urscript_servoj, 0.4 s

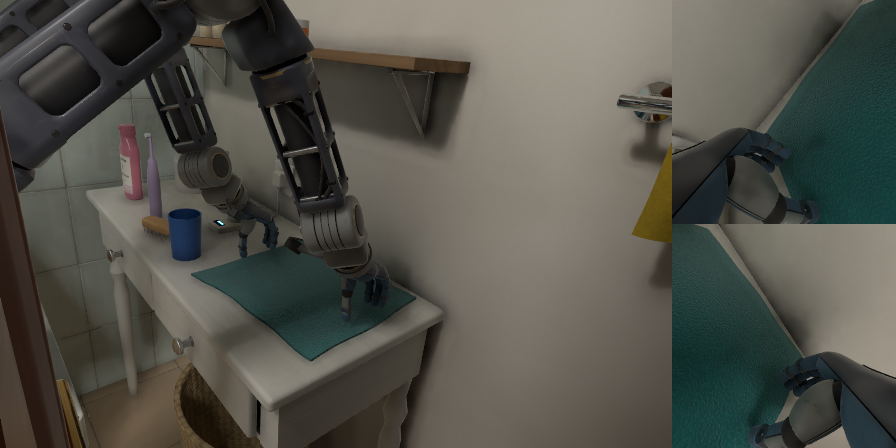R joints 6 43 -6 115 132 22 -149, 725 -184 795, 2 0 -100, 98 19 2, 55, tips 12 6 105, 18 73 106, 3 73 105, -10 74 102. L joints 9 41 16 124 29 -26 -29, 695 99 795, 2 0 -100, -100 -5 -2, 54, tips 13 -6 105, 18 -73 105, 3 -73 105, -10 -73 102. Torso joints 486. Camera 259 -616 1200, 63 68 -38, 76 -65 8
servoj([0.1086, 0.7511, -0.1046, 2.0112, 2.3031, 0.3835, -2.5954]) # right
rq_move(82) # right
set_thumb([0.012, 0.006, 0.105]) # right
set_index([0.018, 0.073, 0.106]) # right
set_middle([0.003, 0.073, 0.105]) # right
set_ring([-0.010, 0.074, 0.102]) # right
servoj([0.1631, 0.7192, 0.2857, 2.1620, 0.5097, -0.4505, -0.5002]) # left
rq_move(83) # left
set_thumb([0.013, -0.006, 0.105]) # left
set_index([0.018, -0.073, 0.105]) # left
set_middle([0.003, -0.073, 0.105]) # left
set_ring([-0.010, -0.073, 0.102]) # left
set_torso([0.486])

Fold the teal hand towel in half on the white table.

servoj([0.0589, 0.8188, -0.1655, 1.9979, 2.3508, 0.4471, -2.6148]) # right
rq_move(80) # right
set_thumb([0.013, 0.005, 0.105]) # right
set_middle([0.003, 0.074, 0.105]) # right
set_ring([-0.010, 0.073, 0.102]) # right
servoj([0.1855, 0.7928, 0.3084, 2.1498, 0.4777, -0.5105, -0.4930]) # left
rq_move(82) # left
set_index([0.018, -0.074, 0.105]) # left
set_ring([-0.011, -0.073, 0.102]) # left
